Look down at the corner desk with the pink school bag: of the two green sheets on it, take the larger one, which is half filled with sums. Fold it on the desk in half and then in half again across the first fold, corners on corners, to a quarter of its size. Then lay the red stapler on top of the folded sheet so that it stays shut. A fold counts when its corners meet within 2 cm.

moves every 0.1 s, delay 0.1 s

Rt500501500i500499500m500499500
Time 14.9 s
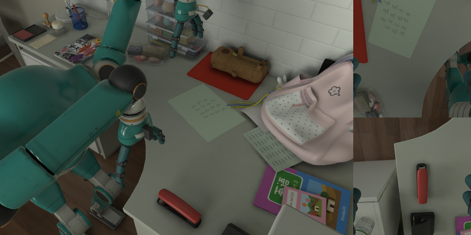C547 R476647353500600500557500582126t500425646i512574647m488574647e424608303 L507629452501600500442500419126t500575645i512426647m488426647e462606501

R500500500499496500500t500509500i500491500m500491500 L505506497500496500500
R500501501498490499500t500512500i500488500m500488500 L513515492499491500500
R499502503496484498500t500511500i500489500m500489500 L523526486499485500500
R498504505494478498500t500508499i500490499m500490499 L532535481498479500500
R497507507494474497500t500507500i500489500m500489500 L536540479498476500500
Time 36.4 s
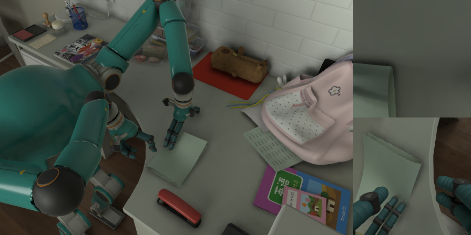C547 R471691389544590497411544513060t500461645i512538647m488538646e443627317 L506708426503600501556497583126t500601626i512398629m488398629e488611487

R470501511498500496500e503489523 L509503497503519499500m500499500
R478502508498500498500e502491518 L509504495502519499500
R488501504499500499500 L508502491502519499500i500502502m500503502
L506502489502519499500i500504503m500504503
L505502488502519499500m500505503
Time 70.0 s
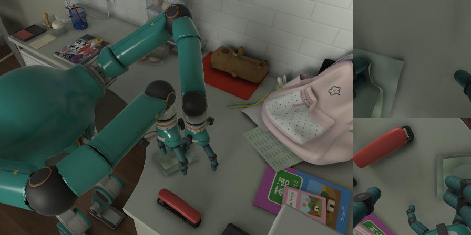C547 R498672368514599493451513586079t500451645i512548646m488548646e441624316 L518702389510599489571485431111t500563646i512437647m488433645e501615463

R489501513501517500500e500491508 L506510499i500515502
R488501517501518500500 L506510498i500511501m500507502
R486501521501518500500 L506509498498500497500i500508501
R486502524501517500500 L506509499498500498500i500505501m500503502
R486501526501518500500 L506509499i500502500m500503501
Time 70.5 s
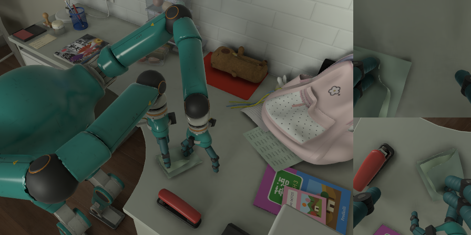C547 R489672376511599489486513598079t500451645i512548646m488548646e442620321 L520702388510599491572486432102t500564646i512448649m488442647e501615460

R486501527501518500500 L505509499i500501500m500502501
R487501528501517500500 L505509498499500498500i500500499
R489502527501518500500 L506509498i500499500m500503501
R492502525501518500500e502495522 L505508498i500499500
R494502524501518500500e501494522 L505507499i500500501
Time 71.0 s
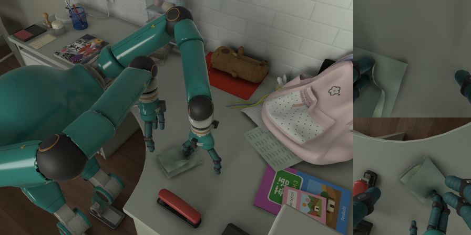C547 R482672391507599487519511597079t500451645i512548646m488548646e444618332 L521702386508599492572488431107t500564646i512442647m488436646e502615458

R497502522501518500500e501496521 L505507499499500498500i500500501
R501503518502517500500e501499518 L505507499i500501500m500508502e503506501
R504504514501517500500 L504507498i500501500m500509502e504508503
R506505513501518500500 L504507499499500498500i500501500e504508503
R507507513501518499500 L505506499m500511503
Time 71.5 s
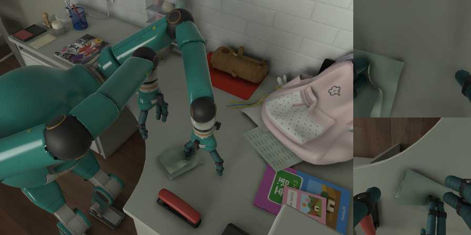C547 R480674402503599487551510586079t500451645i512548646m488548646e444616343 L523702385508599493572489431111t500564646i512438647m488434646e503616457

R508509513501517499500 L505506498499499499500
R508510512501516500500 L504506498m500512503
R507509509501513500500 L503506498m500513503
R505506506501509499500 L503506499499500498500i500501501m500514503
R503503503500505499500 L503506499m500515503
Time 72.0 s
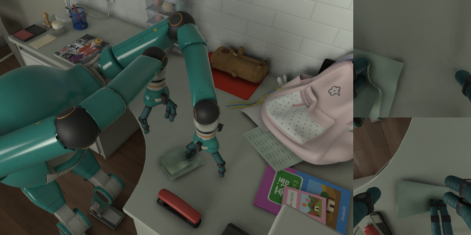C547 R484678409499599488574509566079t500451645i512548646m488548646e446619351 L524703384506600494572491431111t500564646i512438647m488433646e504617455

Lm500515503
Lm500515503
Lm500515503
hold
Li500500499m500515503
hold
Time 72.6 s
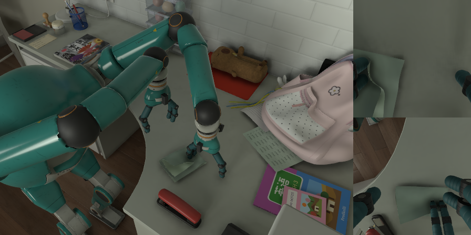C547 R484679409500599488577508563079t500451645i512548646m488548646e446620353 L524703384506600494572492431110t500564646i512438647m488436646e504617454

R501501500 Li500499500
Li500499500m500515503
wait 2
R505509498502499501500 Lm500516503
R510519495503497501500
R515528492504495500500
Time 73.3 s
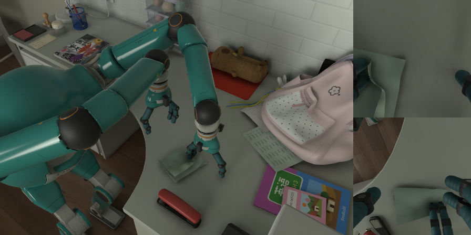C547 R486681409499599489577507564079t500451645i512548646m488548646e446621352 L524702384506600494572492431110t500564646i512437647m488437646e504617455

R517533490505494500500e507519487
R517536488507496500500e507520483
R517535487507498499500
R513528487
R509519489502500499500
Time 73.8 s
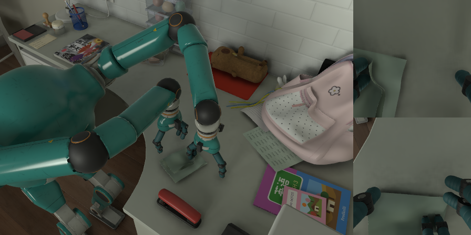C547 R494699403500600500572500570079t500451645i512548646m488548646e450632344 L524702384506600494572492431109t500564646i512437647m488438647e504617455

R507513491 Lm500513502
R506510492
R504509495
R503508497 L501506501m500511503
R503507498 Lm500509503
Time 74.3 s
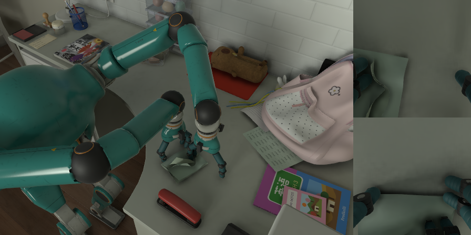C547 R497705400501600501572499570080t500451645i512548646m488548646e451637340 L524702384506600494572492431108t500564646i512437647m488441647e504617455

R502505498 Lm500507503
Rm500501501 Lm500506502
Ri500500501 Lm500505502
R502505498 Lm500505501
Lm500504501
R502500498499499500500t500501501 Lm500503501
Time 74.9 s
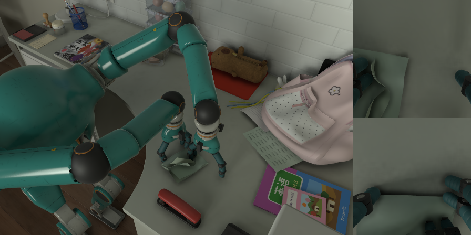C547 R497705400501600501572499570080t500450645i512548647m488547647e451637340 L524702384506600494572491431107t500564646i512437647m488441648e504617455

R502494498499497500500 Lm500502501
R503489497500497500500i500499500m500501500 Lm500502501
R504487496 Lm500501501
R505492494 Lm500501501
R505500493 Lm500500501
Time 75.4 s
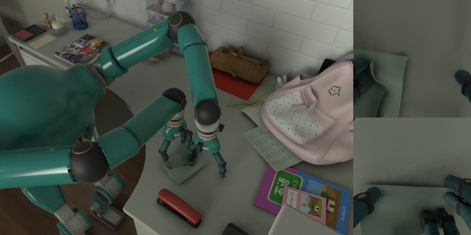C547 R498700398501600501569499572080t500451646i512548647m488548647e451635340 L524702384506600494572491431108t500564646i512437647m488440647e504617455

R504507495m500499500
R502512498 Lm500499501
R501513500t500500499e501503502
R500513500t500499499 Lm500499500
R500510500 Lm500498500
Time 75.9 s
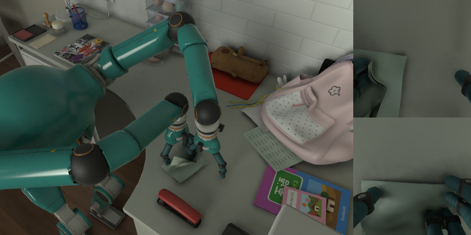C547 R499704396501600500569499572079t500452646i512548647m488548647e451637339 L524702383506600494572491431108t500564646i512437647m488439647e504617455

hold
Lm500497500
Lm500497500
Lm500496500
Rt500499501
Lm500495500
L500504502
Rm500501500 L501499501m500495499
L502493499499501499500m500494499
L504488496499503499500m500496499
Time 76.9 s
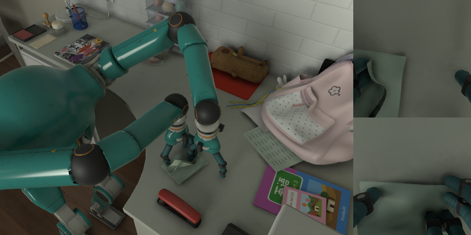C547 R499705396501600501569499572080t500451645i512548647m488548646e451637339 L525702384507600494572491431109t500564646i512437647m488437647e504617455

L506489492499504499500m500501500
L507494490500505500500m500503500
L508500489500505500500e505508491
L508505487500506500500e507512490
L508510489500505500500
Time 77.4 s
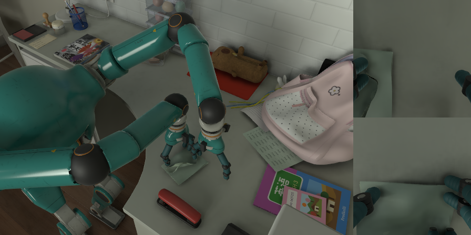C547 R499705396501600500569499572080t500451645i512548647m488548646e451637339 L528698379507599492567489426110t500564646i512437647m488436647e504618452

L506511492500503500500
R499507500 L504510495m500503501
L502509498m500505501
L501508499
Rm500501501 Lm500506502
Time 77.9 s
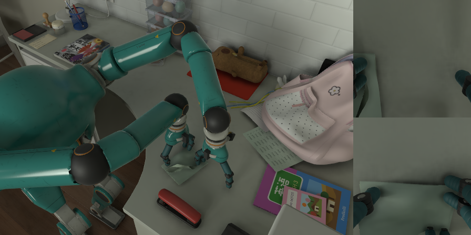C547 R499705396501600500569499572080t500451646i512548647m488548646e451637339 L530702376506600492563490423112t500564646i512436646m488434646e506621448

L501505500499500499500
Lm500507502
Li500502501m500508502
hold
R499505500 Lm500509502
R499501500 Li500502501m500509502
R500496499t500504500i500496500m500495501 Lm500509502
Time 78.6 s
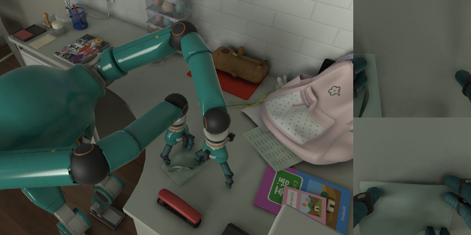C547 R499704396501600500569499572080t500451646i512548647m488548647e451637339 L530703375506600493562491422111t500564646i512436646m488435646e506621447

R500492496t500511500i500489500m500488500 Lm500510502
R500490494i500489500m500489500 Li500503501
R499493494t500509500i500488500m500489500 Lm500509502
R499496496t500511500i500489500m500489500
R499498496t500506499i500495499m500494499
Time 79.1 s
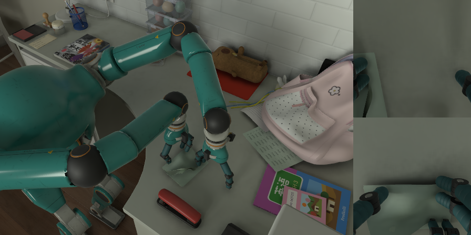C547 R499701394501600501569499572057t500462646i512536647m488537647e450635337 L530702375506600493562491422110t500564646i512437647m488437646e506621447

R499499496t500517496i500487497m500486497
R500500495t500502500i500498500m500498500
R501500494t500509498i500492499m500492499 Lm500508502
R501500494t500496502i500503501m500503501
R501501494t500497501
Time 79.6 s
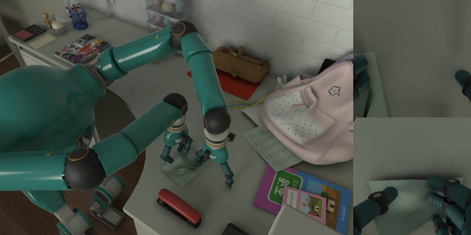C547 R499700391501600501569499572034t500474644i512526646m488526646e450634335 L530702375506600493562491422110t500564646i512437647m488437646e506621447

R501502494
R501503494
R501505495
R501507496 Lm500507502
R501508498
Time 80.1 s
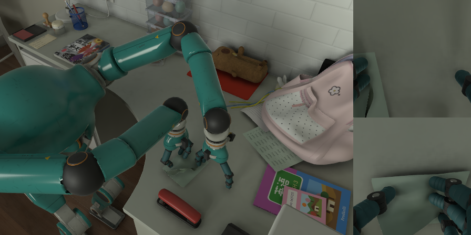C547 R499701389501600501569499572041t500470645i512529646m488529646e449635332 L530702375506600493563491422109t500564646i512437647m488438647e506621447

R501509499
R501510499i500501501 Lm500505502
R501509499
Li500500501
Ri500502501m500501501 Li500499500m500504501
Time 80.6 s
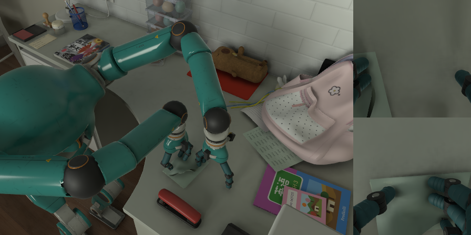C547 R499704389502600501569498572041t500470645i512527646m488529646e450637331 L530702375506600493562491422108t500564646i512438647m488439647e506621447

Ri500503501 Lm500503501
Li500499499
L501505501
Ri500504502m500501502 L501501501m500502501
L501496501499498499500t500505500i500494500m500497501
L503495504500493500500t500509501i500491501m500490501
R500507499i500505501 L505496509501487500500i500491500m500487499e500500506
Rt500499501 L509497516501478501500t500506500i500494500
